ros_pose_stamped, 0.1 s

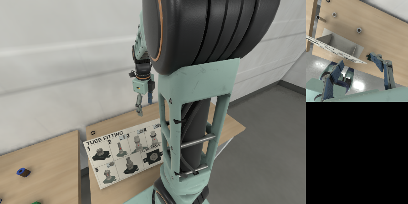R 415 -68 361, 0 0 -100, 60 -80 0, 99. Base. Camera -5 97 789, 67 -34 -66, -45 -89 0
pose: {position: {x: 0.4152, y: -0.0678, z: 0.3611}, orientation: {x: 0.949, y: 0.316, z: -0.003, w: 0.001}}
gripper: {position: 0.0986}
base: {forward: 0.0000, left: 0.0000, turn_left: 0.000}

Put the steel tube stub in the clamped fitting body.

pose: {position: {x: 0.4340, y: -0.0258, z: 0.3601}, orientation: {x: 0.934, y: 0.357, z: 0.001, w: -0.002}}
gripper: {position: 0.0946}
base: {forward: -0.0001, left: 0.0002, turn_left: 0.000}
